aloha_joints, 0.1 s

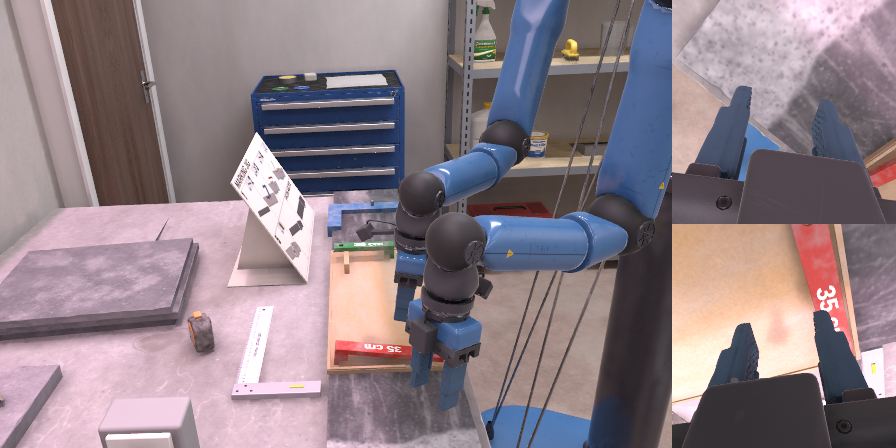R joints -45 19 77 -6 -92 -121, 446 116 116, 13 -2 -99, 25 97 1, 44. L joints 23 4 103 0 -100 6, 453 370 143, 11 4 -99, 47 -88 1, 48. Torso joints 785. Base. Camera 625 996 689, -7 -91 -41, -99 9 -5
[0.393, 0.069, 1.790, 0.003, -1.739, 0.101, 0.51, -0.787, 0.340, 1.341, -0.110, -1.604, -2.114, 0.47, 0.785, 0.000, 0.000, 0.000]

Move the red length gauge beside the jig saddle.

[0.393, 0.069, 1.790, 0.003, -1.739, 0.101, 0.51, -0.821, 0.404, 1.202, -0.113, -1.522, -2.179, 0.47, 0.785, 0.000, 0.000, 0.000]
